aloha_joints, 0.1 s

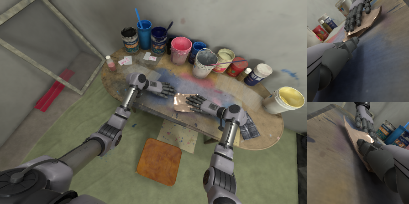R joints 31 1 67 55 -84 -76, 588 -110 463, 8 31 -95, 22 92 32, 29, tips 55 104 74, 30 143 97, 5 154 101, -20 144 98, -44 122 85. L joints 26 4 77 49 -81 -65, 587 154 467, 10 -22 -97, -40 88 -24, 32, tips 56 -104 74, 31 -145 95, 5 -156 99, -20 -146 96, -44 -122 85. Torso joints 106. Base. Camera 217 26 1198, 39 18 -91, 42 -91 0
[0.456, 0.062, 1.342, 0.861, -1.407, -1.134, 0.33, 0.056, -0.104, 0.074, 0.031, -0.145, 0.095, 0.005, -0.156, 0.099, -0.020, -0.146, 0.096, -0.044, -0.122, 0.085, 0.547, 0.021, 1.166, 0.958, -1.464, -1.333, 0.30, 0.055, 0.104, 0.074, 0.030, 0.143, 0.097, 0.005, 0.154, 0.101, -0.020, 0.144, 0.098, -0.044, 0.122, 0.085, 0.106, 0.000, 0.000, 0.000]

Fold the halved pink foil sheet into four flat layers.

[0.448, 0.049, 1.349, 0.818, -1.415, -1.119, 0.17, 0.056, -0.103, 0.074, 0.031, -0.141, 0.099, 0.005, -0.152, 0.104, -0.020, -0.145, 0.097, -0.044, -0.122, 0.085, 0.539, 0.004, 1.180, 0.885, -1.483, -1.308, 0.15, 0.055, 0.104, 0.074, 0.029, 0.137, 0.103, 0.005, 0.139, 0.115, -0.020, 0.142, 0.100, -0.044, 0.122, 0.085, 0.105, 0.000, 0.000, 0.000]
